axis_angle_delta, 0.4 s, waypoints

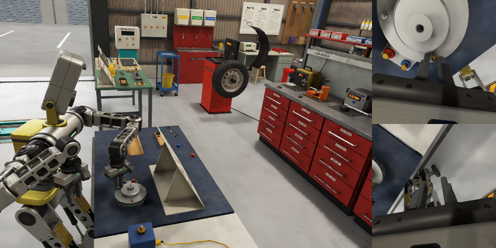R 263 -332 231, 0 0 -100, -35 -94 0, 29. L 334 -50 72, 0 0 -100, -67 -75 0, 18. Base. Camera 657 -1073 886, -2 91 -41, 100 5 6

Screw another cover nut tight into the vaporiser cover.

right position: 0.0 0.0 0.0
left position: 0.2 -0.1 0.2; rotation: 0.00 0.00 1.00 32.8
